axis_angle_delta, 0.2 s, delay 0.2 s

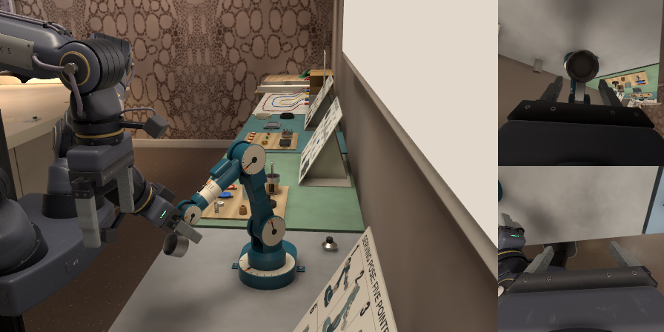R 407 -343 1167, 0 0 -100, 0 -100 0, 110. L 438 -91 1033, 47 52 -71, -72 69 2, 70. Base. Camera 708 -935 1443, -15 94 -30, 99 15 -3

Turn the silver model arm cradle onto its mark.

right position: 0.0 0.0 0.0; rotation: -0.94 -0.35 0.02 0.1
left position: -1.1 -1.3 -2.4; rotation: 0.70 -0.72 -0.03 14.1
base: 0.0 0.0 0.0
